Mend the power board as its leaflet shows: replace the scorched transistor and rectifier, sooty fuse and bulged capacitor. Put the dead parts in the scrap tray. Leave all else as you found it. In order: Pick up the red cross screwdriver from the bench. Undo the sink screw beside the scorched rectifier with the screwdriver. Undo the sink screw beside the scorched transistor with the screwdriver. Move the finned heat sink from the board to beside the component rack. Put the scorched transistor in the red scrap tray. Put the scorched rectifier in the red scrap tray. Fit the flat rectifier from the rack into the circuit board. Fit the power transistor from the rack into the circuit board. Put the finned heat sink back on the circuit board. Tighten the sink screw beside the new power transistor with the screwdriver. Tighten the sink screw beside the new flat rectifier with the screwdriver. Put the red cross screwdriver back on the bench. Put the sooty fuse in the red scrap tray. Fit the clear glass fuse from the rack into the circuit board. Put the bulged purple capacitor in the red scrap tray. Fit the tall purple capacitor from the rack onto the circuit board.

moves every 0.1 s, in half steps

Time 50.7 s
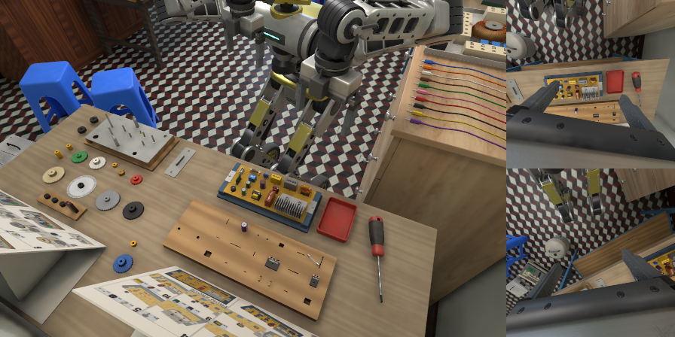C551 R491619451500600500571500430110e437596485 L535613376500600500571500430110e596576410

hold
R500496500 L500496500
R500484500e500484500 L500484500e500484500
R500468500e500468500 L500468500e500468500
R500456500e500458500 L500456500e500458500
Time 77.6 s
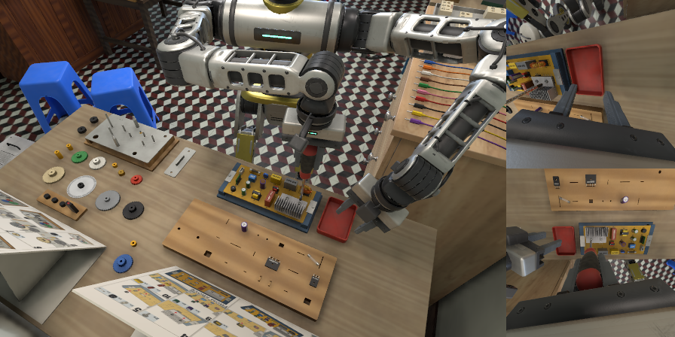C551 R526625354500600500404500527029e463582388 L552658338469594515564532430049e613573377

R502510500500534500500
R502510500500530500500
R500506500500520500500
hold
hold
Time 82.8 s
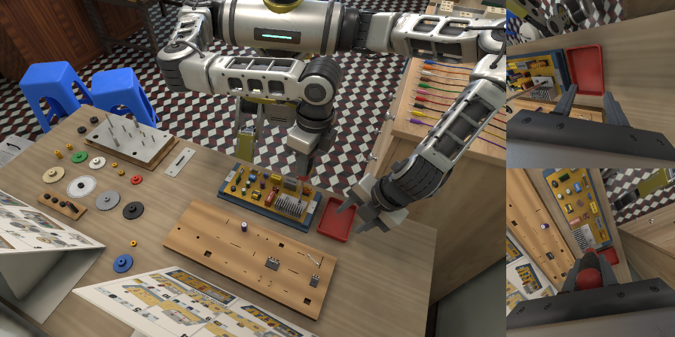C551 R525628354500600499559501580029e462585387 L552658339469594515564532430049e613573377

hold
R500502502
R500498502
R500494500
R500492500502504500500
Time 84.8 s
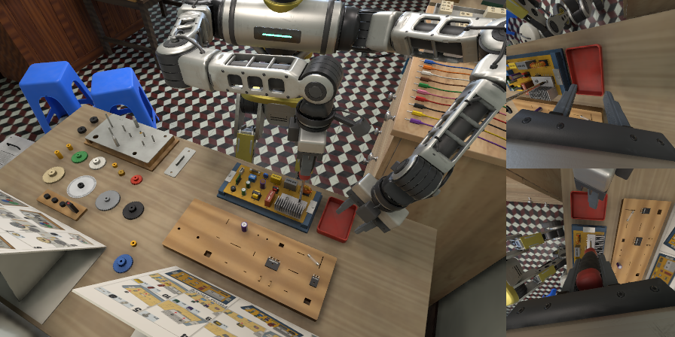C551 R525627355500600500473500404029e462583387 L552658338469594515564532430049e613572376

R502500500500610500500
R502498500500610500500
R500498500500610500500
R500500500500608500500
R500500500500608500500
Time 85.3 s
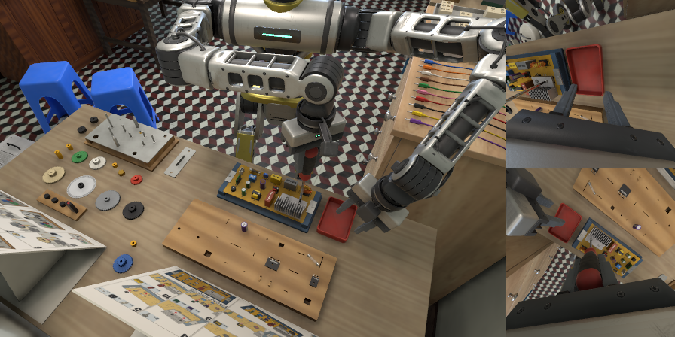C551 R526627355500600500404500473029e462581388 L552658338469594515564532430049e613572376

R500500500500610500500
R500500500500608500500
R500500500500598500500
R500500498500582500500
R500502498500550500500e502506500
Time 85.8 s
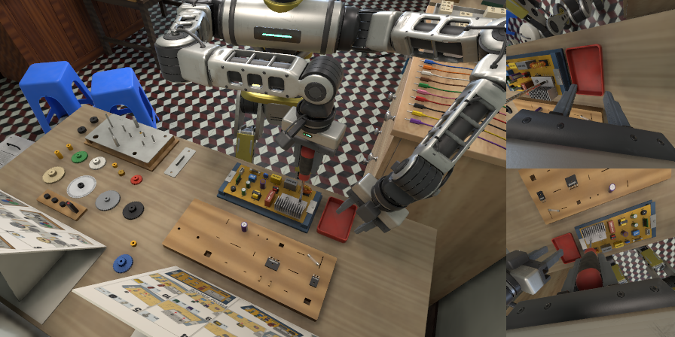C551 R526627354500600500415500552029e462580388 L552658338469594515564532430049e613572376

R500506500
R500508502
R500506500
R500506500
hold
hold
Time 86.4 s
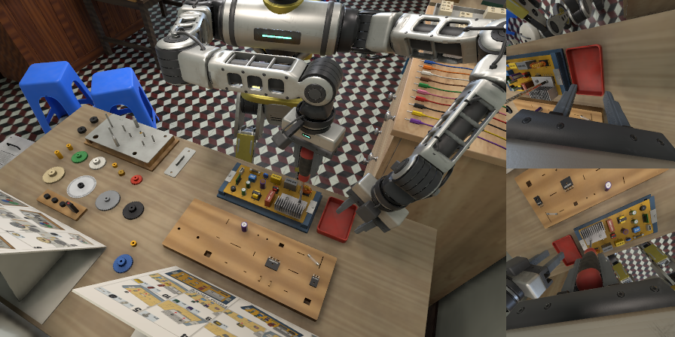C551 R526628354500600500419500559029e462581388 L552658339469594515564532430049e613573377

R500506502500466500500
R500506502500430500500
R500506500500406500500
R502506500502394500500
R502506500500390500500
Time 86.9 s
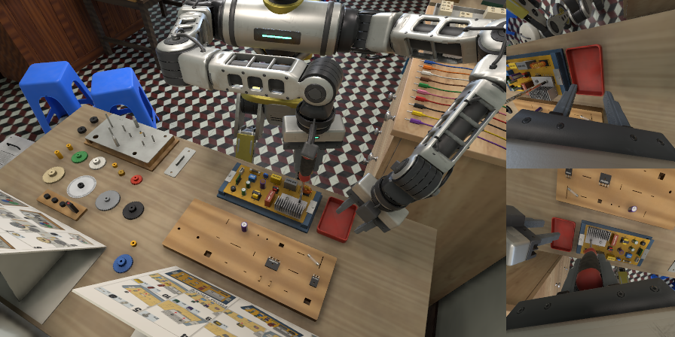C551 R526628355500600500401500490029e462582388 L552658339469594515564532430049e613573377

R500506502500390500500
R500506500500388500500
R500506500502388500500
R500506500502388500500
R500504500500388498500
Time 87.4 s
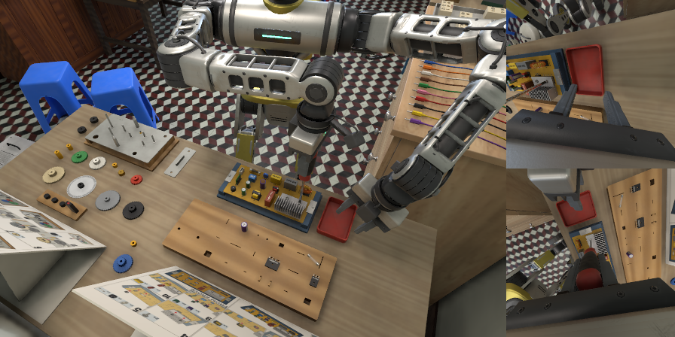C551 R526628355500600500457500410029e462583387 L552658339469594515564532430049e613573377

R500504500500388498500
R500504500500388500500
R500504500500388500500
R500504500502390500500
R500504500502390498500
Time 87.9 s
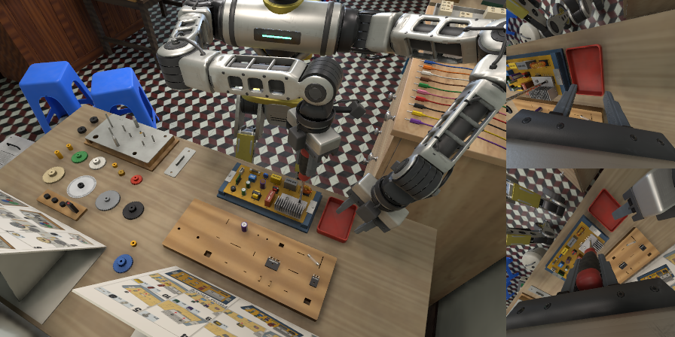C551 R525628355500600500546500411029e462584387 L552658339469594515564532430049e613573377

R500504500500388500500
R500504500500388500500
R502504498502388500500
R500504498502388500500
R500504500500388500500
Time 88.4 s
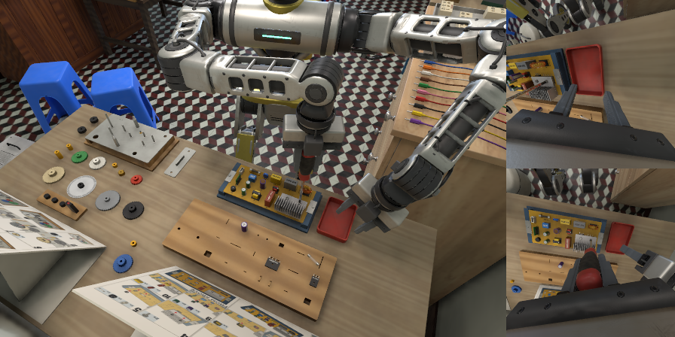C551 R525628354499600500600501503029e463584387 L552658338469594515564532430049e613573377

R500504500500388498500
R500504500502390500500
R502504500502400500500
R502504500500416500500
R500504500500450500500
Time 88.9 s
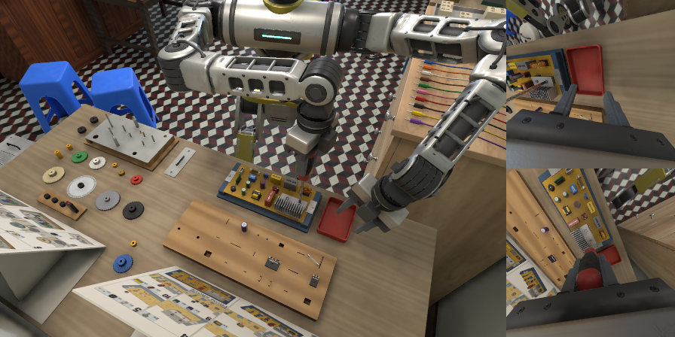C551 R525628354500600499562501579029e462585387 L552658339469594515564532430049e613573377

R500504500
R500504500502496500500
hold
hold
R500500500
R500496500
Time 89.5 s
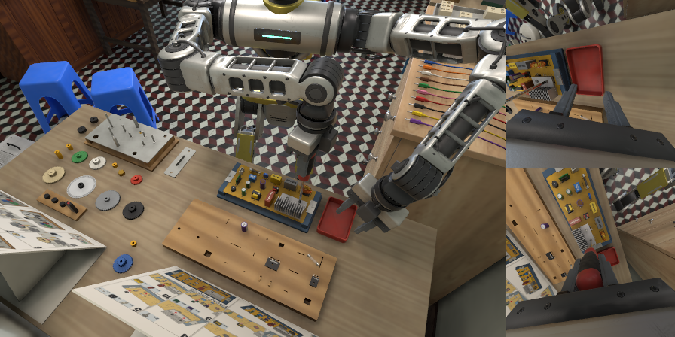C551 R526628354499600500559500581029e463585387 L552658338469594515564532430049e613573377

R500494500
R500492500500506498500
R500494500500534500500
R500498500500566500500
R500500500500590500500
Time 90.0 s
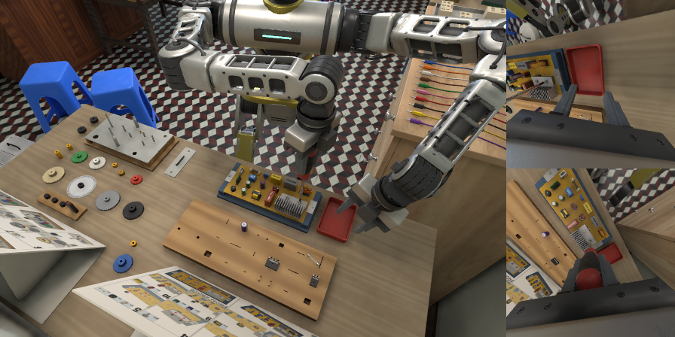C551 R526627354500600500578500563029e463584387 L552658338469594515564532430049e613573377

R498500500500602500500
R498500500500608500500
R500500502500610500500
R500500502500610500500
R500500502500608500500
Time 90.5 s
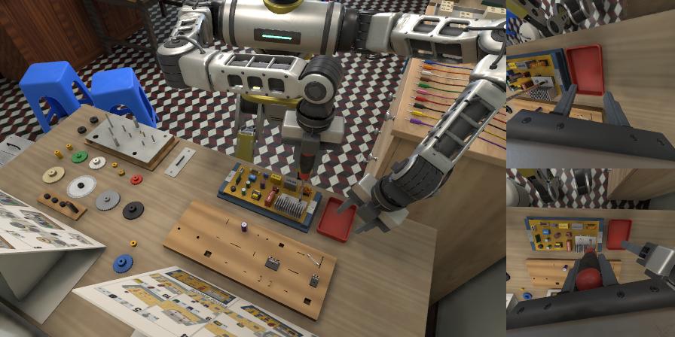C551 R525627354500600500595500469029e462583387 L552658338469594515564532430049e613573377

R500500500500608500500
R500500500500610500500e500504498
R500500500500610500500
R502500502500610500500
R502500502500610500500
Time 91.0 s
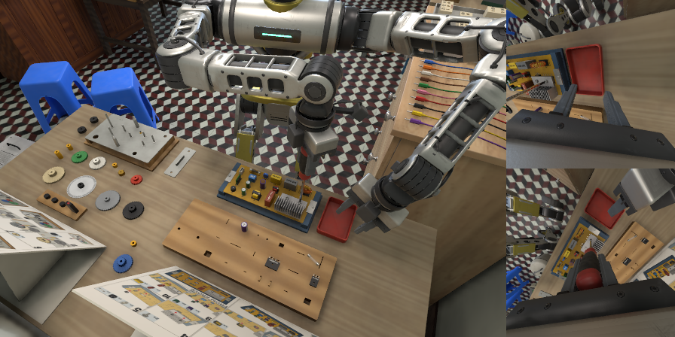C551 R525627355500600500533500406029e462583387 L552658338469594515564532430049e613572376

R502498502500608500500
R500498500500608500500
R500498500500610500500
R500500500500610500500
R500500500500610500500
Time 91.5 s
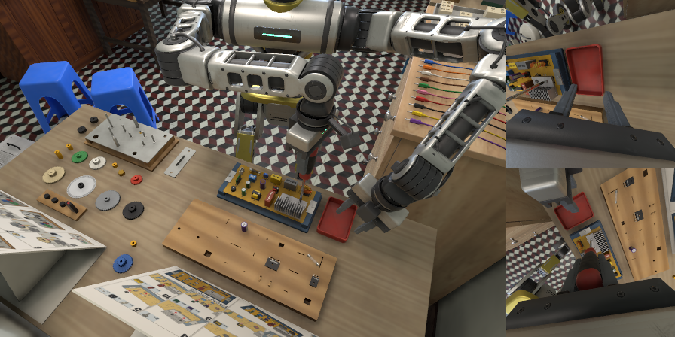C551 R526627355500600500429500429029e462582387 L552658338469594515564532430049e613572376

R500500498500610500500
R500500498500610500500
R500500500500608500500
R500498500500606500500
R500498500500598500500
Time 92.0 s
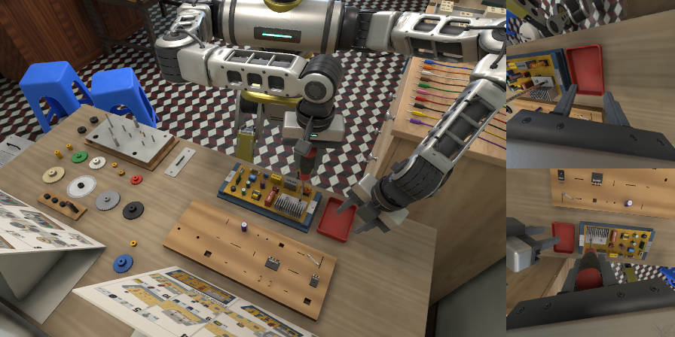C551 R526627355500600500403500523029e462580388 L552658338469594515564532430049e613572376

R500500500500584500500
R500504500500550500500
R500506500
R500508500
R502506500
